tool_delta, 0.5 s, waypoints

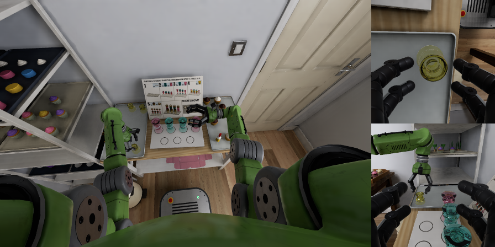R 24 565 419, -100 0 -9, -9 0 100, 66, tips 19 -41 146, 18 41 147, -18 41 146, -18 -41 147. L -332 717 311, 7 99 -14, 9 -14 -99, 51, tips 18 34 146, 18 -34 147, -18 -34 147, -18 34 147. Base. Camera 803, 0 84 55, 100 0 0

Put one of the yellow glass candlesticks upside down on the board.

R500500500500500500501t500500500i500500500m500500500r500499500 L500498532500500500499i500500500m500500500r500500500 B500500500
